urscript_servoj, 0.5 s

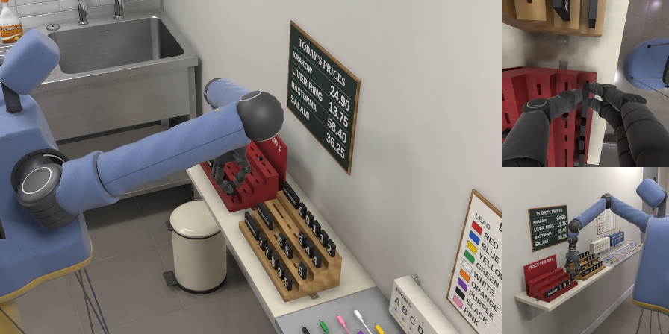R joints 115 24 -115 116 -67 11 5, 674 -40 95, 6 0 -100, -100 7 -6, 7, tips 0 -15 175, 15 15 178, -15 14 178. Torso joints 644. Base. Camera -111 -1680 1449, 38 72 -58, 89 -46 1
servoj([2.0148, 0.4151, -2.0054, 2.0323, -1.1762, 0.1864, 0.0797])
rq_move(243)
set_thumb([0.000, -0.015, 0.175])
set_index([0.015, 0.015, 0.178])
set_middle([-0.015, 0.014, 0.178])
set_torso([0.644])
set_base([0.000, 0.000, 0.0000])

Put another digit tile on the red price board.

servoj([1.9939, 0.4184, -2.0126, 2.0287, -1.1672, 0.1722, 0.0650])
rq_move(255)
set_thumb([0.000, -0.004, 0.171])
set_index([0.015, 0.004, 0.173])
set_middle([-0.015, 0.003, 0.173])
set_base([0.000, 0.000, -0.0002])
